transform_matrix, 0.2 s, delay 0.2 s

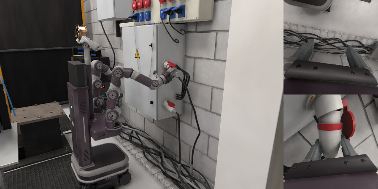R 563 -327 984, 94 8 33, -27 -41 87, 54. L 311 218 605, 2 0 -100, 0 100 0, 94. Camera -474 -1574 1271, 49 83 -28, 86 -51 -2
right matrix: -0.207 -0.269 0.941 0.563 0.910 -0.405 0.084 -0.327 0.359 0.874 0.328 0.984; gripper: 0.054
left matrix: -1.000 0.001 0.018 0.311 0.001 1.000 -0.001 0.218 -0.018 -0.001 -1.000 0.605; gripper: 0.094

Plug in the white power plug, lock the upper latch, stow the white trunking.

right matrix: -0.177 -0.291 0.940 0.561 0.962 -0.252 0.103 -0.318 0.207 0.923 0.324 1.000; gripper: 0.044
left matrix: -1.000 0.000 0.019 0.310 0.000 1.000 -0.004 0.219 -0.019 -0.004 -1.000 0.605
